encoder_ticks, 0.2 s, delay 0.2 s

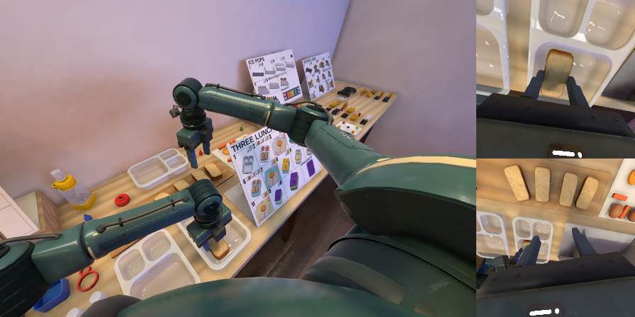R joints 75 35 -69 85 77 -101 15, 524 -188 206, 0 0 -100, 53 -85 0, 62. L joints 67 -5 -96 85 68 -84 103, 333 -118 56, -1 0 -100, 18 -98 0, 46. Torso joints 448. Base. Head -34 41. Camera 99 -47 583, 62 -42 -66, -56 -83 0
2903,2444,1262,3017,2922,899,2220,62,2810,1987,952,3017,2819,1088,3221,46,448,0,0,2048,1662,2520

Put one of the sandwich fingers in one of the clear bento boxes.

2903,2444,1262,3017,2923,899,2220,62,2800,1986,937,3006,2806,1107,3219,41,447,0,0,2048,1662,2520
